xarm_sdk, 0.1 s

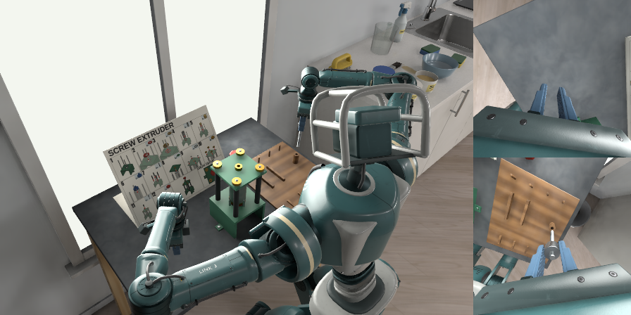R 436 -300 197, 1 0 -100, 60 -80 1, 27. L 352 340 85, 1 0 -100, 84 -54 1, 22. Base. Camera -268 654 1090, 55 -49 -68, -65 -76 2
right.set_servo_cartesian([436.3, -300.1, 196.5, 179.7, -0.2, 37.1])
right.set_gripper_position(209)
left.set_servo_cartesian([352.0, 340.3, 84.6, 179.3, -0.4, 57.1])
left.set_gripper_position(168)
base.move(0.0, 0.0, 0.0)

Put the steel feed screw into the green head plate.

right.set_servo_cartesian([436.2, -298.3, 202.6, 179.7, -0.2, 37.6])
right.set_gripper_position(0)
left.set_servo_cartesian([351.9, 340.4, 84.5, 179.3, -0.4, 57.1])
base.move(0.0, 0.2, 0.0)
